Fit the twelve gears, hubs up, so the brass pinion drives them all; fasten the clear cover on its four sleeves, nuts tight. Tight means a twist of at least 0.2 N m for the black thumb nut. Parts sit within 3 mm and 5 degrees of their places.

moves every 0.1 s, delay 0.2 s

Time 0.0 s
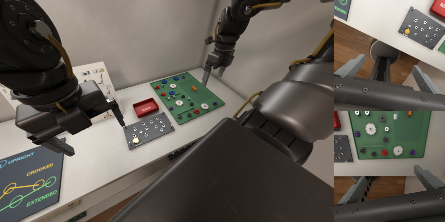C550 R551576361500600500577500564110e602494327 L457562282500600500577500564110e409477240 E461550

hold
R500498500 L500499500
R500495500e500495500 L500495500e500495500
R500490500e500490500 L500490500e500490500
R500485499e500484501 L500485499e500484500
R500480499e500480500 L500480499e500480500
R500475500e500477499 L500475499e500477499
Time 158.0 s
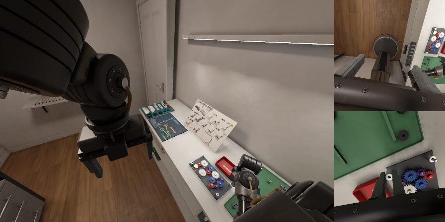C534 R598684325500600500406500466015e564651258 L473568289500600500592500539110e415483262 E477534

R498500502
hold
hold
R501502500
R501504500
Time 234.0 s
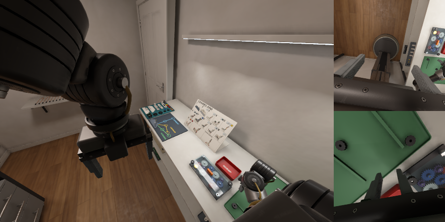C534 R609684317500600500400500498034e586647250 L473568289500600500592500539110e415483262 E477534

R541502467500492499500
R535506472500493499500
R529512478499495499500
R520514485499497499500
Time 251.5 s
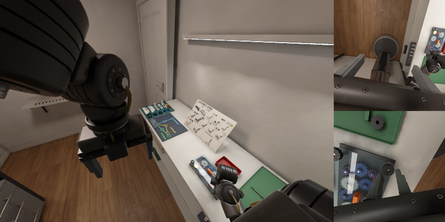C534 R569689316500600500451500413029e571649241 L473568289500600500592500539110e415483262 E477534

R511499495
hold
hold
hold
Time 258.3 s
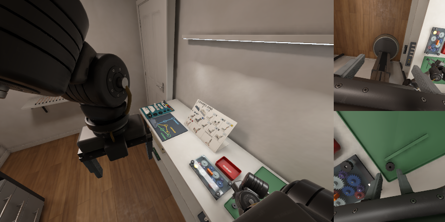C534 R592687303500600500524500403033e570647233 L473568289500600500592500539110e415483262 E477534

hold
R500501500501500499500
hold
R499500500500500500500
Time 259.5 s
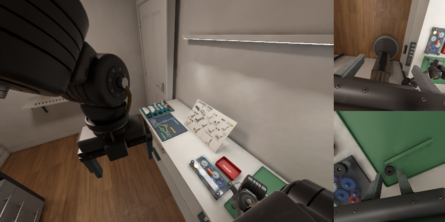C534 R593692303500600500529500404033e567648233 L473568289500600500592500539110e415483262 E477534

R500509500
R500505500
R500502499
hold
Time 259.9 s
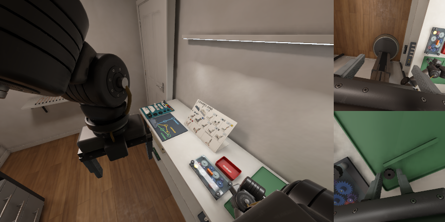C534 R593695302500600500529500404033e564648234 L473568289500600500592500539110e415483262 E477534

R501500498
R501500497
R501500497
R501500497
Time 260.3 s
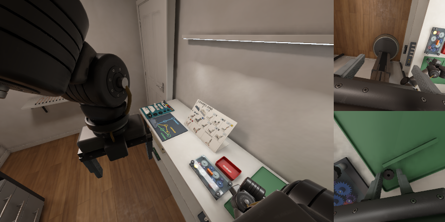C534 R593696302500600500529500404033e564648234 L473568289500600500592500539110e415483262 E477534

R501501498
R500504499
R499505500
R499505500
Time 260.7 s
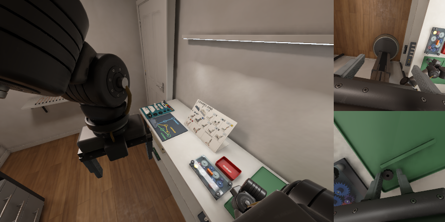C534 R593696301500600500529500404033e563648233 L473568289500600500592500539110e415483262 E477534

hold
hold
hold
R501500500500500500466
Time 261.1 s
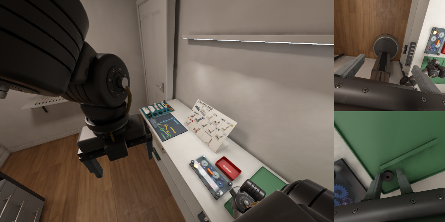C534 R593698301500600500529500404033e562648233 L473568289500600500592500539110e415483262 E477534

hold
hold
hold
hold
hold
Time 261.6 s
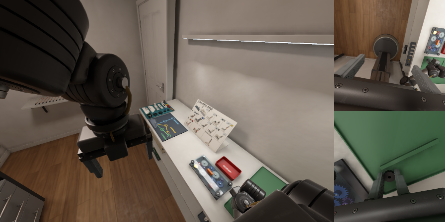C534 R593698301500600500529500404025e562648234 L473568289500600500592500539110e415483262 E477534

R499498500
R499495500
R500488500
R500481500
R500476502
R499474506500499500500
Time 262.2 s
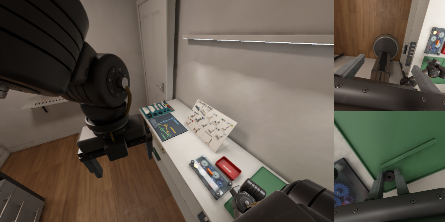C534 R593696301500600500529500404024e563648233 L473568289500600500592500539110e415483262 E477534

R496477514500498500500
R493484523500497500500
R489491534500497501500
R486496543500496501500
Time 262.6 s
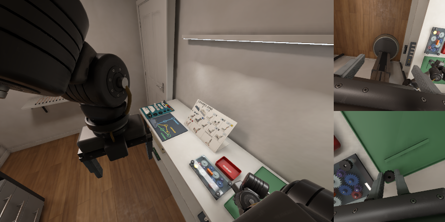C534 R592686304500600500530500405024e571647233 L473568289500600500592500539110e415483263 E477534

R483499551500495500500
R482500555500494500500
R481500557501494500500
R481499558501494500500
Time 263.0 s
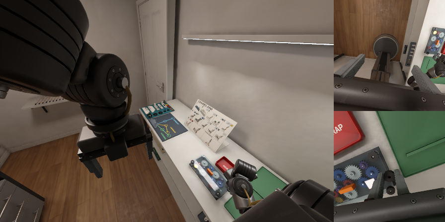C534 R588683317500600500534500406024e575649248 L473568289500600500592500539110e415483262 E477534

R481499558501494500500
R482499557501494500500
R481499557501494501500
R482499555500494500500
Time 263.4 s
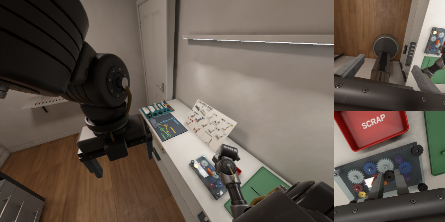C534 R580684343500600500543499410024e574649270 L473568289500600500592500539110e415483262 E477534

R484499550500494500500
R486500543501495500500
R489501533
R493503522501498500500
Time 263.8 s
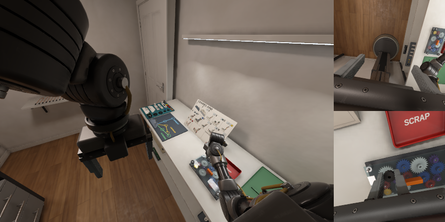C534 R573683363500600499549499413024e568644291 L473568289500600500592500539110e415483262 E477534

R496505512
R498507505
R499506501
hold
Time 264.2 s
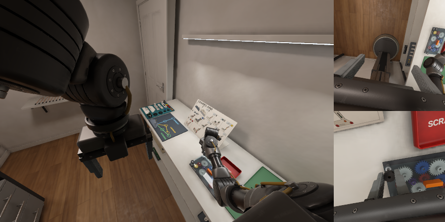C534 R569685376500600500553500415024e564641300 L473568289500600500592500539110e415483262 E477534

hold
hold
R500501500
R500503500
R500503500
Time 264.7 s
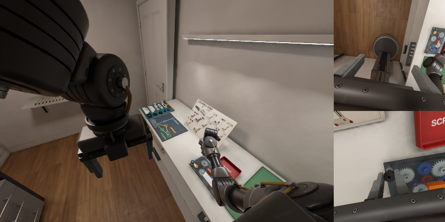C534 R569686376500600500553500415024e564641300 L473568289500600500592500539110e415483262 E477534

R500503500
R500504500
R500505500
R500504500
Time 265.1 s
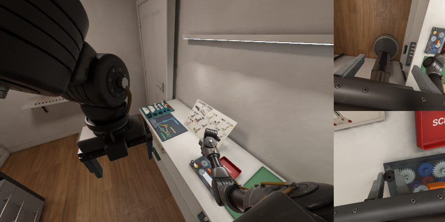C534 R569688376500600500553500415024e563641300 L473568289500600500592500539110e415483262 E477534

R500503500500501500500
R500502500500506500500
R500501500500514500500
R500501500500528500500
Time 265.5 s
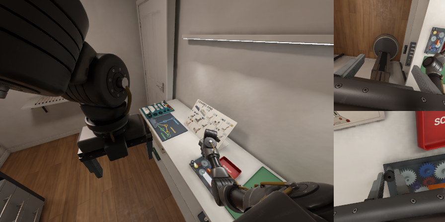C534 R569689376500600500552500415024e563641300 L473568289500600500592500539110e415483262 E477534

R500501500500540500500
R500501499500545500500
R500501499500545500500
R500501499500536500500
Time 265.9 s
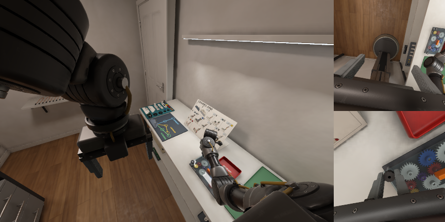C534 R569689376500600500513500401024e563640301 L473568289500600500592500539110e415483262 E477534

R500501499500524500500
R500501500500512500500
hold
hold
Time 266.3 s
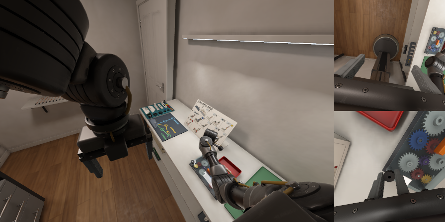C534 R569689376500600500471500404024e564639303 L473568289500600500592500539110e415483262 E477534

hold
R500501500500500500510
R500501500500500500504
R501501499
R506499496
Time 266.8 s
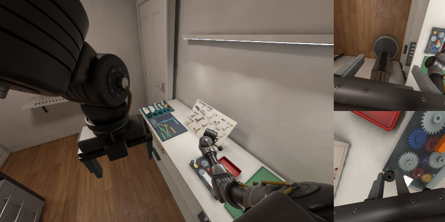C534 R569689376500600500467500406030e564639303 L473568289500600500592500539110e415483262 E477534

R511499493
R511499497
R504500503
R488500509
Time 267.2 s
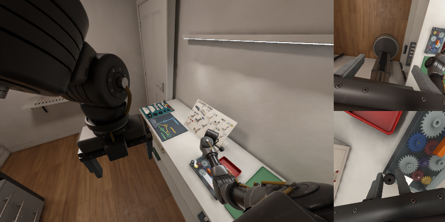C534 R571689375500600500467500406029e565640302 L473568289500600500592500539110e415483262 E477534

R475500510
R477500506
R490499499
R511500491
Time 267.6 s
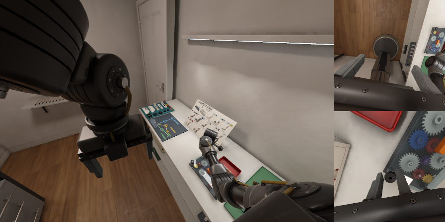C534 R568689377500600500467500406029e563639305 L473568289500600500592500539110e415483263 E477534

R526500489
R523500493
R509500501
R489499508
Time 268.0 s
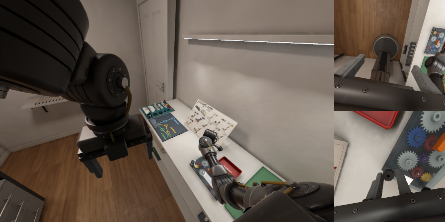C534 R570689375500600500467500406029e565640302 L473568289500600500592500539110e416483262 E477534

R474500511
R477500506
R490500499
R512500491
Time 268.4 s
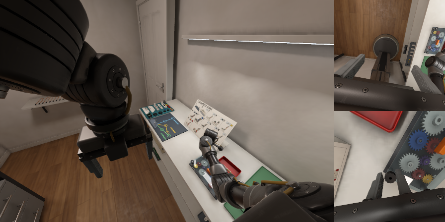C534 R568689377500600500467500406029e563639304 L473568289500600500592500539110e415483263 E477534

R526499489
R523499493
R509499501
R488500508
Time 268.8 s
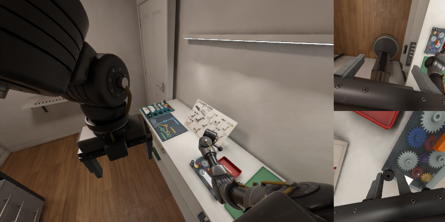C534 R570689375500600500467500406029e565640302 L473568289500600500592500539110e415483262 E477534

R475500511
R477500506
R490500498
R511500491
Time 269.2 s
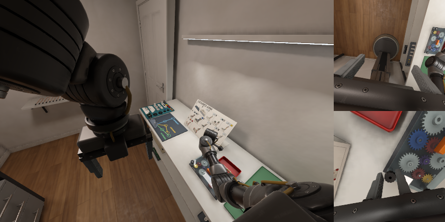C534 R568689377500600500467500406029e563639305 L473568289500600500592500539110e415483263 E477534

R526500489
R524500493
R509500501
R488499508
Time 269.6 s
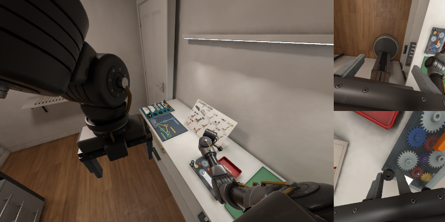C534 R570689375500600500467500406029e565640302 L473568289500600500592500539110e415483262 E477534

R474499511
R477500506
R490500498
R512500491
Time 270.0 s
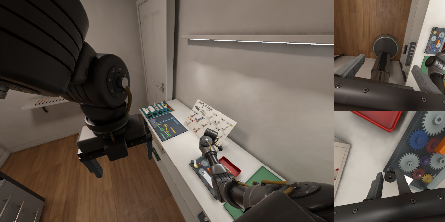C534 R568689377500600500467500406029e563639304 L473568289500600500592500539110e415483263 E477534

R526499489
R523499493
R509500501
R489500508
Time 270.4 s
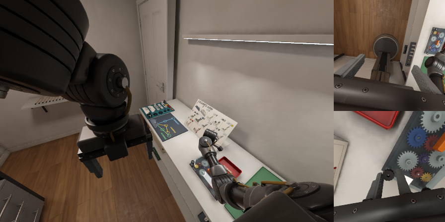C534 R570689375500600500467500406029e565640302 L473568289500600500592500539110e415483262 E477534

R475500511
R477500506
R490500498
R512500491
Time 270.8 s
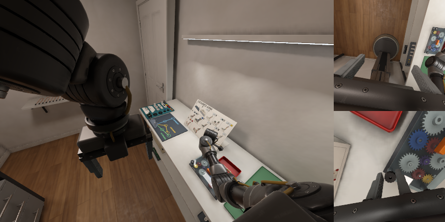C534 R568689377500600500467500406029e563639305 L473568289500600500592500539110e415483263 E477534

R526499489
R523499493
R509499501
R489500509
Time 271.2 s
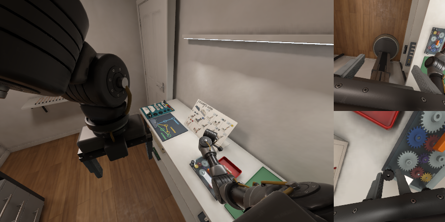C534 R569689376500600500467500406029e565640302 L473568289500600500592500539110e416483262 E477534

R475500511
R477500506
R490500499
R512500491
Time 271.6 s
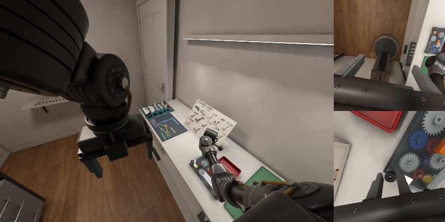C534 R568689377500600500467500406029e563639305 L473568289500600500592500539110e415483263 E477534

R526500488
R523500493
R509500501
R488499509
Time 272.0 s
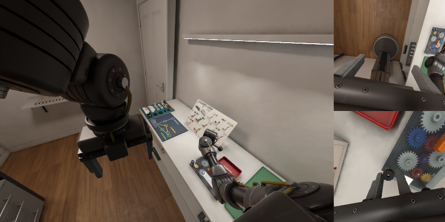C534 R569689376500600500467500406029e565640302 L473568289500600500592500539110e416483262 E477534

R474499511
R477500506
R490500499
R505500495
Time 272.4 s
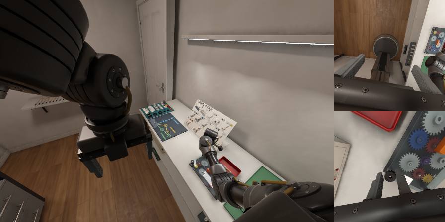C534 R568689377500600500467500406029e563639305 L473568289500600500592500539110e415483263 E477534

R514499495
R512499497
R505500499
hold
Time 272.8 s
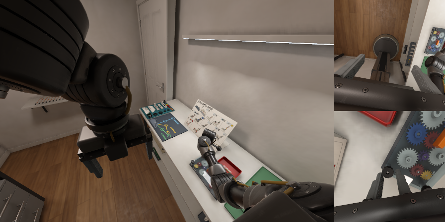C534 R568689376500600500467500406028e564639303 L473568289500600500592500539110e415483262 E477534

hold
hold
R506499496
R512499493
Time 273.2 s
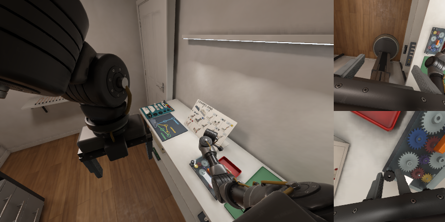C534 R569689376500600500467500406028e564639303 L473568289500600500592500539110e415483262 E477534

R512500497
R504500503
R488500509
R475500510
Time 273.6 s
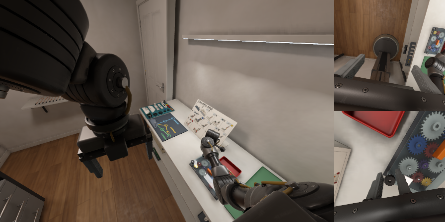C534 R572689375500600500467500406028e566640302 L473568289500600500592500539110e415483262 E477534

R477500506
R490500499
R511500491
R525500489
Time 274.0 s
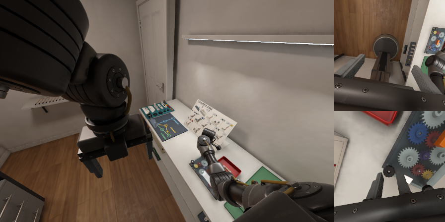C534 R566689378500600500467500406028e562639305 L473568289500600500592500539110e415483263 E477534

R522499494
R509499501
R489499509
R475500511
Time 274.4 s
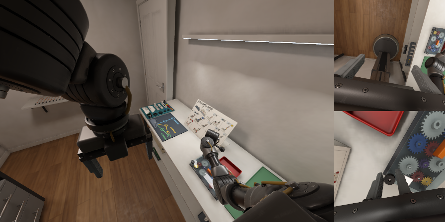C534 R572689375500600500467500406028e565640302 L473568289500600500592500539110e415483262 E477534

R476500506
R489500499
R511501491
R526500489
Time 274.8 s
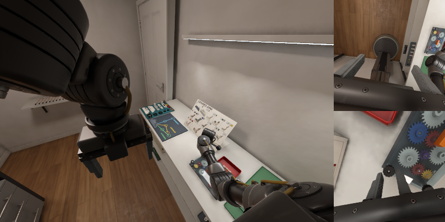C534 R566689378500600500467500406028e562639305 L473568289500600500592500539110e415483262 E477534

R524499494
R511499500
R495500504
R486500504
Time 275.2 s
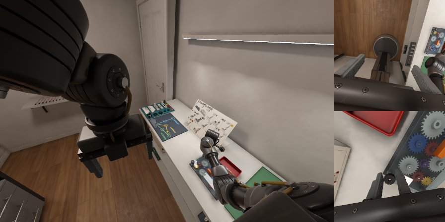C534 R572689375500600500467500406028e565640302 L473568289500600500592500539110e415483262 E477534

R487500502
hold
R500500500
hold
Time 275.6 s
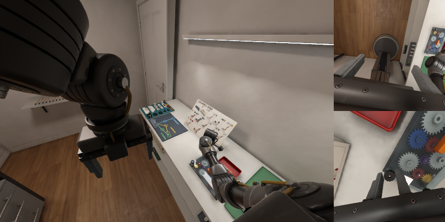C534 R569689376500600500467500406028e564639303 L473568289500600500592500539110e415483262 E477534

hold
R500500500500489500503
R501500500500477500500
R501500499500462500500
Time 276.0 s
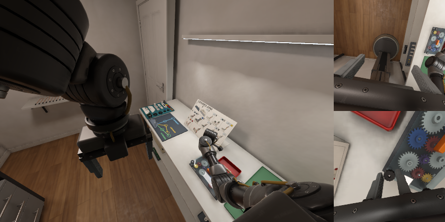C534 R569689376500600500467500406028e564639304 L473568289500600500592500539110e415483262 E477534

R501500499500452500500
R500500499500447500500
R500500500500445500500
R500500500500446500500
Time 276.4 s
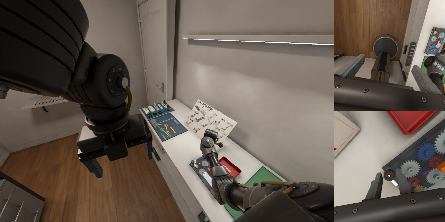C534 R569689376500600500514500401031e564640301 L473568289500600500592500539110e415483262 E477534

R500500500500447500500
R500500500500456500500
R500500500500470501482
R500500500500493501500
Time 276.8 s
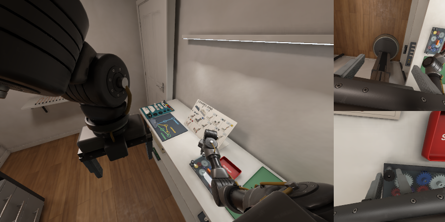C534 R569690376500600500579500439031e562641299 L473568289500600500592500539110e415483262 E477534

R500500500500515500500
R500500500500535500500
R500500500500547500500
R500500500500552499500
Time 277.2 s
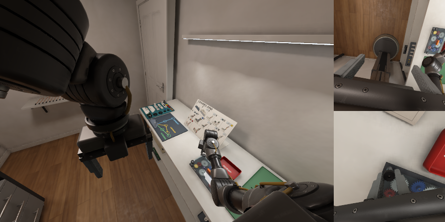C534 R569690376500600500588500452025e562641300 L473568289500600500592500539110e415483262 E477534

R500500500500552499500
R500500500500552500500
R500500500500553500500
R500500500500553500500
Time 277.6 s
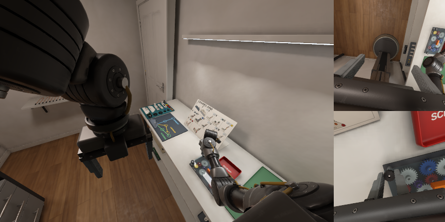C534 R569690376500600500537500407024e563641301 L473568289500600500592500539110e415483262 E477534

R500500500500553500500
R500500500500553500500
R500500500500552500500
R500500500500544500500
